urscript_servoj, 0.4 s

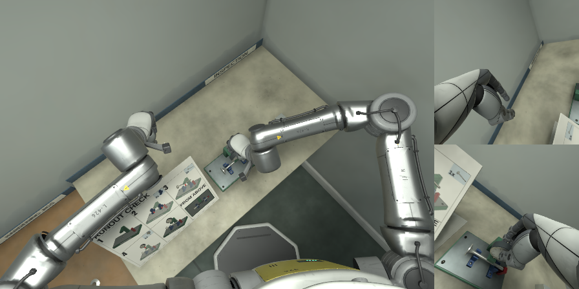R joints 97 30 -89 106 -124 60 -102, 520 108 175, 2 0 -100, 84 54 2, 11, tips 16 35 134, 25 62 136, 7 62 135, -11 46 60. L joints 129 102 -119 135 78 -59 61, 541 370 389, 0 0 -100, -100 0 0, 11, tips 15 -31 134, 17 -70 136, 7 -47 80, -11 -43 71. Torso joints 793. Base. Camera 237 192 1118, 33 -2 -94, -11 -99 -2
servoj([1.6861, 0.5155, -1.5582, 1.8538, -2.1590, 1.0476, -1.7880]) # right
rq_move(227) # right
set_thumb([0.016, 0.035, 0.134]) # right
set_index([0.025, 0.062, 0.136]) # right
set_middle([0.007, 0.062, 0.135]) # right
set_ring([-0.011, 0.046, 0.060]) # right
servoj([2.2435, 1.7749, -2.0798, 2.3564, 1.3604, -1.0310, 1.0643]) # left
rq_move(228) # left
set_thumb([0.015, -0.031, 0.134]) # left
set_index([0.017, -0.070, 0.136]) # left
set_middle([0.007, -0.047, 0.080]) # left
set_ring([-0.011, -0.043, 0.071]) # left
set_torso([0.793])
set_base([0.000, 0.000, 0.0000])

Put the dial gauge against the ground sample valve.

servoj([1.6829, 0.5130, -1.5595, 1.8530, -2.1653, 1.0471, -1.7849]) # right
rq_move(254) # right
set_thumb([0.019, 0.076, 0.113]) # right
set_index([0.021, 0.040, 0.125]) # right
set_middle([0.006, 0.045, 0.126]) # right
set_ring([-0.011, 0.046, 0.061]) # right
rq_move(229) # left
set_thumb([0.015, -0.032, 0.134]) # left
set_index([0.017, -0.069, 0.135]) # left
set_middle([0.007, -0.047, 0.079]) # left
set_ring([-0.011, -0.044, 0.071]) # left
set_base([0.000, 0.000, 0.0001])
